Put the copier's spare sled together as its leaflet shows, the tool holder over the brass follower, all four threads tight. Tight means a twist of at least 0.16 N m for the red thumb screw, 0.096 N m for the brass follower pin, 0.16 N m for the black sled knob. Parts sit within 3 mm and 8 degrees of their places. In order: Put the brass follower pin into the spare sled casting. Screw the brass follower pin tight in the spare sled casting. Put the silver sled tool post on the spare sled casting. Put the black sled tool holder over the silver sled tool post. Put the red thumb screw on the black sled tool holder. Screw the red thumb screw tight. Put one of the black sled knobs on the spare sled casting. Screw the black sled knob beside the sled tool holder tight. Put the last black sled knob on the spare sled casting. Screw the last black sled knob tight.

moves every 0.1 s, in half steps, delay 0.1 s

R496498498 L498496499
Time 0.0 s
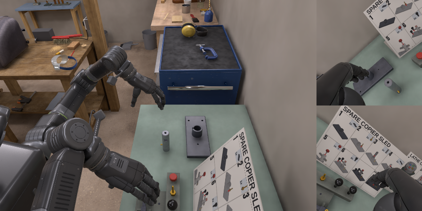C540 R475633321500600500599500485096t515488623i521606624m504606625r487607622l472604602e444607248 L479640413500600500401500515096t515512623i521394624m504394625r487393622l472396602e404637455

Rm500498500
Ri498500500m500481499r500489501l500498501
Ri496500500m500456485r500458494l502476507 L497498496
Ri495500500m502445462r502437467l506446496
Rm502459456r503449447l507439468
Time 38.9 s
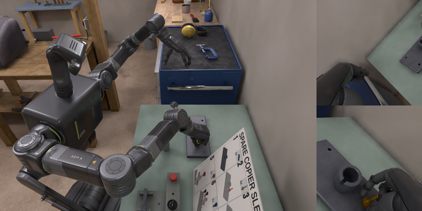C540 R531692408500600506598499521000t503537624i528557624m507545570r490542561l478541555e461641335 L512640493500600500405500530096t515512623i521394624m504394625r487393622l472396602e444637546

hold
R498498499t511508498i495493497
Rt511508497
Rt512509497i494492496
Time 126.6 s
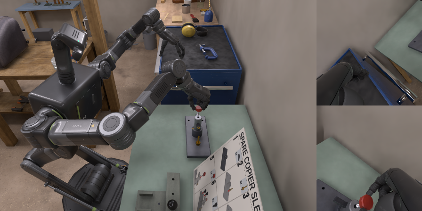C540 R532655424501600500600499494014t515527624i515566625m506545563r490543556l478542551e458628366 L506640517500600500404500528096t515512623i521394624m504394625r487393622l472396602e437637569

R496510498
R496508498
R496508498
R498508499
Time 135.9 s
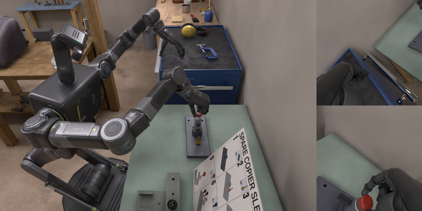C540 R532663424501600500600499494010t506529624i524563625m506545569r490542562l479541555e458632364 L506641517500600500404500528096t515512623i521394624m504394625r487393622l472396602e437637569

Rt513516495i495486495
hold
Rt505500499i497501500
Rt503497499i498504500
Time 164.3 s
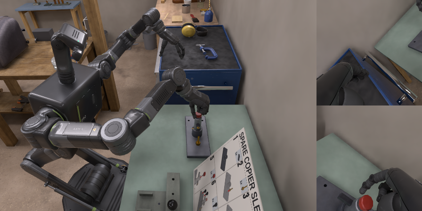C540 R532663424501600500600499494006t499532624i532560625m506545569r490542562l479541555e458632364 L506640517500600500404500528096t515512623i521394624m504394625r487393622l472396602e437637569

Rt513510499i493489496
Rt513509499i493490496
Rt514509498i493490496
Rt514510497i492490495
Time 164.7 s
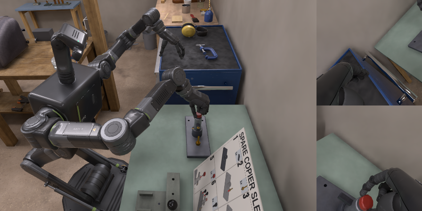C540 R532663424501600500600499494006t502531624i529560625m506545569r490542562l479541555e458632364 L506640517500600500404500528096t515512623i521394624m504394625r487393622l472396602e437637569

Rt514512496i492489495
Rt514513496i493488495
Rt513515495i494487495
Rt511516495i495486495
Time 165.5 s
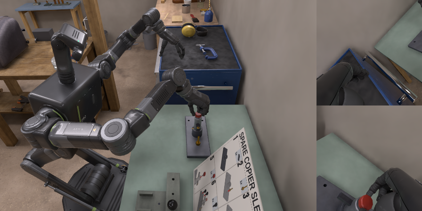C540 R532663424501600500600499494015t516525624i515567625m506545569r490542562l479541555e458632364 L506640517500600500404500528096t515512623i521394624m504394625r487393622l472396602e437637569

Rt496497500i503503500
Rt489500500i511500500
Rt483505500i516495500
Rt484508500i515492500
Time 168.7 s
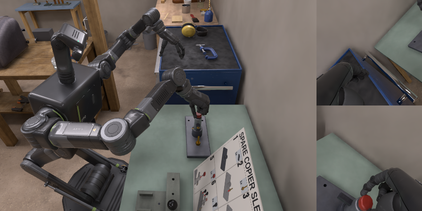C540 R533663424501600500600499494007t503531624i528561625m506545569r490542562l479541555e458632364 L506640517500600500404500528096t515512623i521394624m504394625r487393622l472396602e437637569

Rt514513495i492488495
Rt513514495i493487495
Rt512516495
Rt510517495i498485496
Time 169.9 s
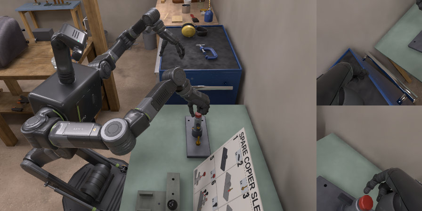C540 R532663424501600500600499494016t502525625i529567626m506545569r490542562l479541555e458632364 L506640517500600500404500528096t515512623i521394624m504394625r487393622l472396602e437637569

Rt505513499i496488498
Rt511515498i491485496
Rt513510499
Rt513509499i494490496
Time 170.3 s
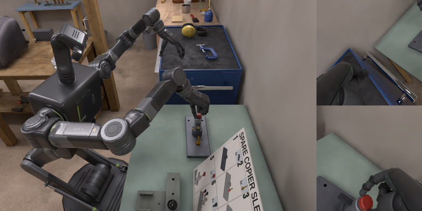C540 R532663424501600500600499494003t500534624i530559625m506545569r490542562l479541555e458632364 L506640517500600500404500528096t515512623i521394624m504394625r487393622l472396602e437637569

Rt514509499i494490496
Rt514510497i493490495
Rt514511496i492489495
Rt514512496i492488495
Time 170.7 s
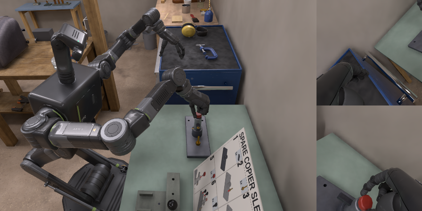C540 R532663424501600500600499494009t505530624i527562625m506545569r490542562l479541555e458632364 L506640517500600500404500528096t515512623i521394624m504394625r487393622l472396602e437637569

Rt513514495i493487495
Rt512516495i494486495
hold
Rt505500500i497502500
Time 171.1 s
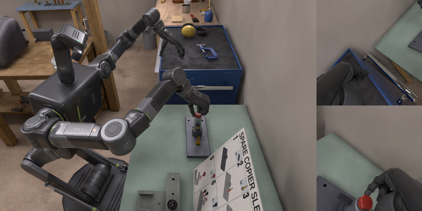C540 R533663424501600500600499494014t514526624i517565625m506545569r490542562l479541555e458632364 L506640517500600500404500528096t515512623i521394624m504394625r487393622l472396602e437637569

Rt503498499i499504500
Rt502496499i499505500
Rt497497500i502504500
Rt490499500i509501500
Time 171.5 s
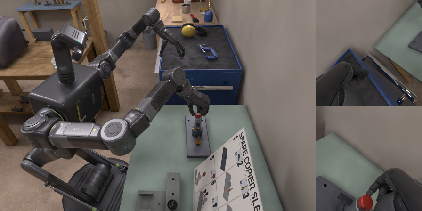C540 R532663424501600500600499494019t517523624i515569625m506545569r490542562l479541555e458632364 L506640517500600500404500528096t515512623i521394624m504394625r487393622l472396602e437637569

Rt483504500i515496500
Rt483508500i516492500
Rt490509500i509491500
Rt501512499i499489498
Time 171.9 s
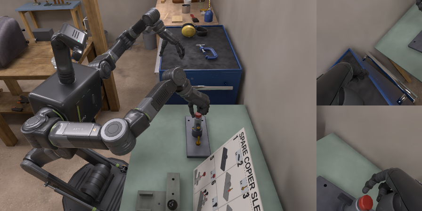C540 R532663424501600500600499494013t499527624i532565626m506545569r490542562l479541555e458632364 L506640517500600500404500528096t515512623i521394624m504394625r487393622l472396602e437637569

Rt510515498i493486496
Rt512514498i492486495
Rt513509500i493489497
Rt513509499
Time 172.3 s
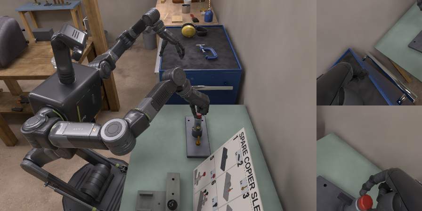C540 R532663424501600500600499494004t501533624i530559625m506545569r490542562l479541555e458632364 L506640517500600500404500528096t515512623i521394624m504394625r487393622l472396602e437637569

Rt514509498i493490496
Rt514510497i492489495
Rt515512496i492489494
Rt515513496i493488495
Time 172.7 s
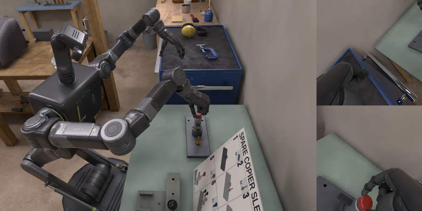C540 R533663424501600500600499494011t506528624i524563625m506545569r490542562l479541555e458632364 L506641517500600500404500528096t515512623i521394624m504394625r487393622l472396602e437637569

Rt514515495i494487495
hold
Rt509517495i497485496
Rt503499499i497503500
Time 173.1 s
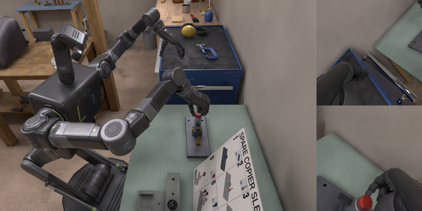C540 R533663424501600500600499494014t515526624i516565625m506545569r490542562l479541555e458632364 L506640517500600500404500528096t515512623i521394624m504394625r487393622l472396602e437637569

Rt502496499i498505500
Rt499496500i500505500
Rt493498500i506502500
Rt486502500i513498500
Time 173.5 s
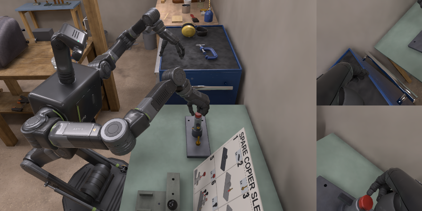C540 R532663424501600500600499494020t515523624i516570625m506545569r490542562l479541555e458632364 L506640518500600500404500528096t515512623i521394624m504394625r487393622l472396602e437637569

Rt483507500i517493500
Rt487509500i512492500
Rt497510500i504490499
Rt507513499i495487497
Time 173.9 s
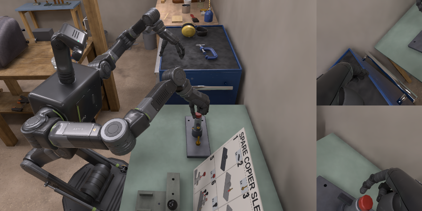C540 R532663424501600500600499494007t498531624i533562625m506545569r490542562l479541555e458632364 L506640517500600500404500528096t515512623i521394624m504394625r487393622l472396602e437637569

Rt512515498i492485495
Rt513509499i493489496
Ri493490496
Rt513509498i492490496
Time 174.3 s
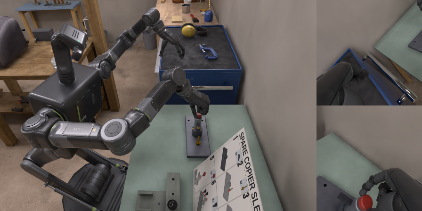C540 R532663424501600500600499494005t502532624i530559625m506545569r490542562l479541555e458632364 L506640517500600500404500528096t515512623i521394624m504394625r487393622l472396602e437637569

Rt514510497i492490495
Rt514511496i492489495
Rt515513496i493488495
R496498498t515514496i493488496
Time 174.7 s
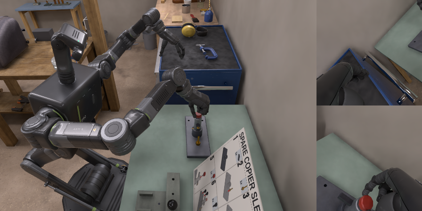C540 R533663424501600500600499495010t504529623i523563625m506545569r490542562l479541555e458632364 L506641518500600500404500528096t515512623i521394624m504394625r487393622l472396602e437637569

Rt515515496
Rt515515496
Rt511513496i498488496
Rt511505499i498496499
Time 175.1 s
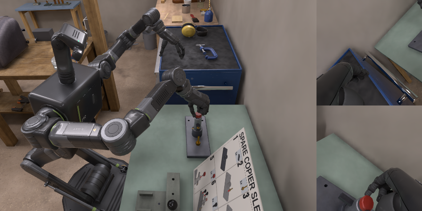C540 R533663424501600500600499495012t507528623i518565625m506545569r490542562l479541555e458632364 L506641518500600500404500528096t515512623i521394624m504394625r487393622l472396602e437637569

Rt511496500i497505500
Rt510495501i497506500
hold
Rt500498500i499502500
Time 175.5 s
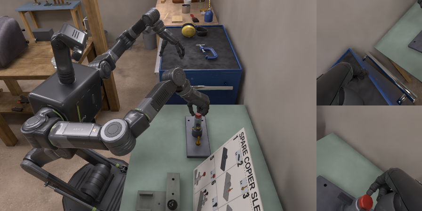C540 R532663424501600500600499494020t517523624i514570625m506545569r490542562l479541555e458632364 L506640517500600500404500528096t515512623i521394624m504394625r487393622l472396602e437637569

Ri501501500
hold
Ri500501500m500500501
Rt499500501m500500502r500500502l500500502
Rm500500502
R496494498t499497501i500503500m500500502r500500502
R496476498t499497500r500500502l500499501
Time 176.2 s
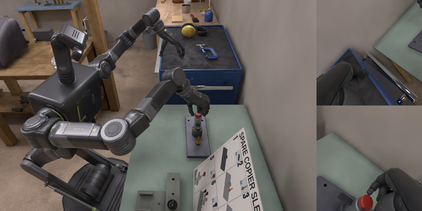C540 R532663424501600500600499494021t515522625i515572626m506545571r490542563l478541557e458632364 L506640517500600500404500528096t515512623i521394624m504394625r487393622l472396602e437637569

R494456490r500499501
R484450462m500499501r500499501l500499501
R474458428r500499501
R466472401m500499501
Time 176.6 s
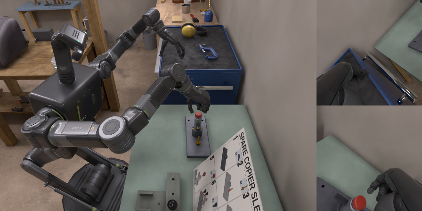C540 R531656419501600500600499494025t515519625i515575626m506544573r490541565l478540558e456628358 L506641518500600500404500528096t515512623i521394624m504394625r487393622l472396602e437637569

R460484389500500500500m500499501r500499501l501500501
R459494389
R458498390m500500501
R459500391l500499501
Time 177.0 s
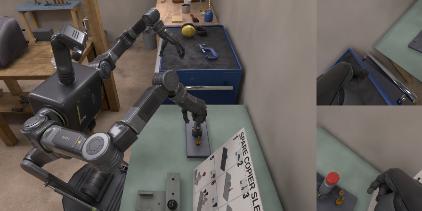C540 R523653397501600500600499494025t515519625i515575626m506543574r490540566l479540559e447630339 L506640517500600500404500528096t515512623i521394624m504394625r487393622l472396602e437637569

R461502388
R460506387
R460510387
R459512389
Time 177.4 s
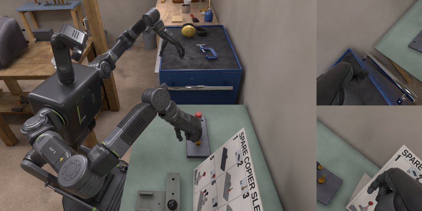C540 R515654375501600500600499494025t515519625i515575626m506544574r490540566l479539560e433633323 L506640517500600500404500528096t515512623i521394624m504394625r487393622l472396602e437637569

R459514389
R459516389
R459520391
R461524392
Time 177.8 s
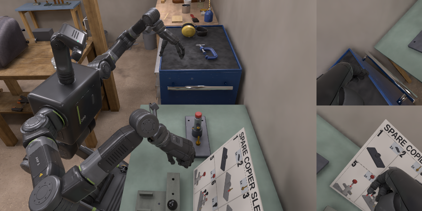C540 R507658352501600500600499494025t515519625i515575626m506544574r490540566l478539560e418638312 L506640517500600500404500528096t515512623i521394624m504394625r487393622l472396602e437638569

R463532398
R472534420
R478534446
R489522474
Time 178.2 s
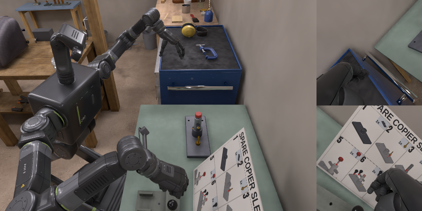C540 R501665334501600500600499494025t515519625i515575626m506544574r490540566l478539560e406642307 L506640517500600500404500528096t515512623i521394624m504394625r487393622l472396602e437637569

hold
hold
hold
hold
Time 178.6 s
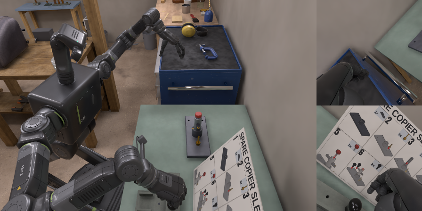C540 R500667332501600500600499494025t515519625i515575626m506544574r490540566l478539560e405643307 L506640517500600500404500528096t515512623i521394624m504394625r487393622l472396602e437637569

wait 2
R499498502
hold
R497498501
hold
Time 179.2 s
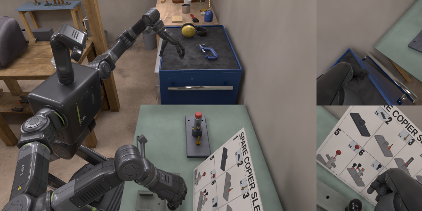C540 R500667332501600500600499494025t515519625i515575626m506544574r490540566l478539560e405643307 L506640517500600500404500528096t515512623i521394624m504394625r487393622l472396602e437637569

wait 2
R497518501501498503500t500498500i500502500
R499536502
R500548500
R498546499
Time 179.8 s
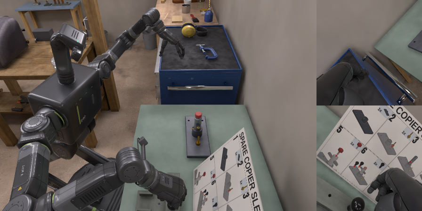C540 R500672332499600500600501495027t515518625i515576626m506544574r490540566l478539560e405645306 L506640517500600500404500528096t515512623i521394624m504394625r487393622l472396602e437637569

R496540498
R498528499
R497512501
hold
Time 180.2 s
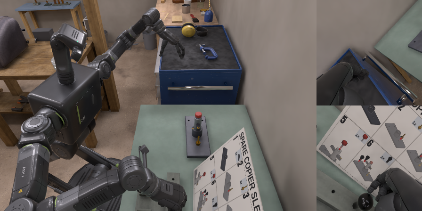C540 R500679332499600500600501495028t515517625i515577626m506544574r490540566l478539560e404647306 L506640517500600500404500528096t515512623i521394624m504394625r487393622l472396602e437637569

hold
hold
Rt500506500i500495500
hold
Rt500506500i500495500
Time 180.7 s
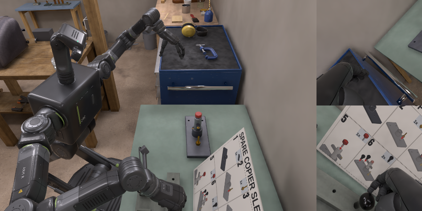C540 R500679332499600500600501495022t515521625i515573626m506544574r490540566l478539560e404647306 L506640517500600500404500528096t515512623i521394624m504394625r487393622l472396602e437637569

Rt500505500i500494500
Rt500504500i500494500
Rt500501500i500498500
Rt501507498i501493498m500500499r500500499l500500499
Rt501513496i501487496m500500497r500500497l501500497
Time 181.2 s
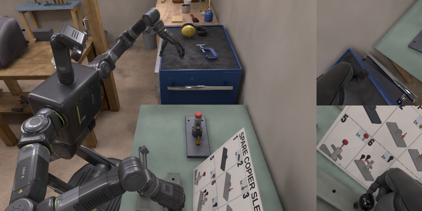C540 R500679332499600500600501495018t515524625i515570626m506544574r490540566l478539560e404647306 L506640517500600500404500528096t515512623i521394624m504394625r487393622l472396602e437637569

Rt502518495i502483495
Rm500500497r500500497l501501497
R500486500m500500497r500500497l501501497
R503464504t501516496m500500497
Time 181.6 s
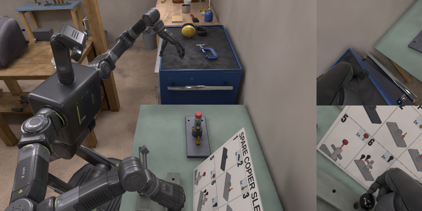C540 R500679332499600500600501495015t515526624i515569625m506544571r490540563l479539557e404647306 L506640517500600500404500528096t515512623i521394624m504394625r487393622l472396602e437637569

R516444517500498500500m500500497r500500497l500500498
R535434541500494500500m500500497r500500497l500500498
R552434561500490500500
R560436576498488499500m500500497r500501498l500501498
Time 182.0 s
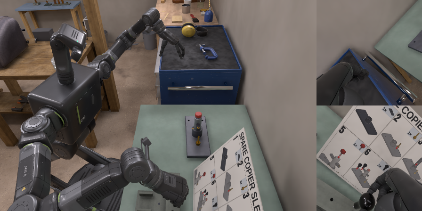C540 R505669337499600500600501498015t515526624i515569625m506544567r490540559l479540554e414643310 L506640517500600500404500528096t515512623i521394624m504394625r487393622l472396602e437637569

R561442583498488499500
R558444588500488500500m500500497r500501498
R554450591500488500500
R552452595501488498500m500501498r499501499l500501499
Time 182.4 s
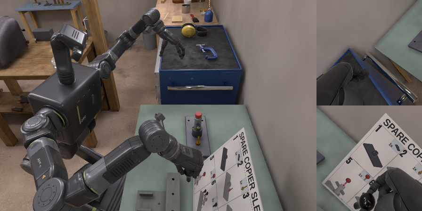C540 R518657355499600500600501506015t515526624i515569625m507544564r490541557l479541552e431637321 L506640517500600500404500528096t515512623i521394624m504394625r487393622l472396602e437637569

R550456595501488498500
R548458599501488498500
R542464601500488500500t500516496r500502499
R541466604499488497500
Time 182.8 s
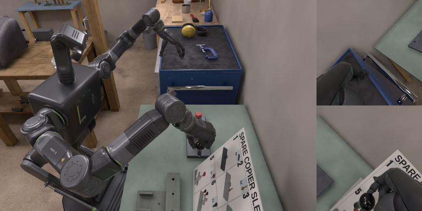C540 R529649375499600500599501515016t515526624i515569625m506545562r490542556l478542551e444630336 L506640517500600500404500528096t515512623i521394624m504394625r487393622l472396602e437637569

R536472604499488497500
R534476608501488498500
R529482610500488500500
R524488614501488498500
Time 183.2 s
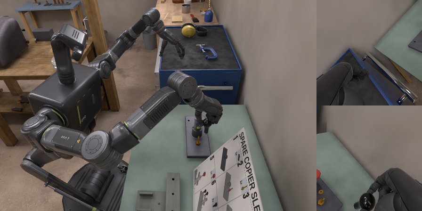C540 R537644397499600500597501524015t514526624i515569625m506545562r490543556l478542551e454625354 L506640517500600500404500528096t515512623i521394624m504394625r487393622l472396602e437637569

R520498614501488498500
R516508612501488498500
R512520612501488498500e515484589
R507536607501488498500e508480581
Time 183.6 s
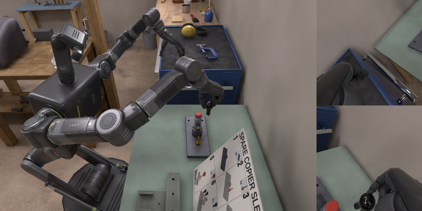C540 R541645421499600500595501532015t514526624i515569625m506545562r490543556l478542551e458622373 L506640517500600500404500528096t515512623i521394624m504394625r487393622l472396602e437637569

R503550598499488497500e508496572
R500568588501488498500e509524556
R497588571500488500500e509546539
R497598550500488500500e510550523
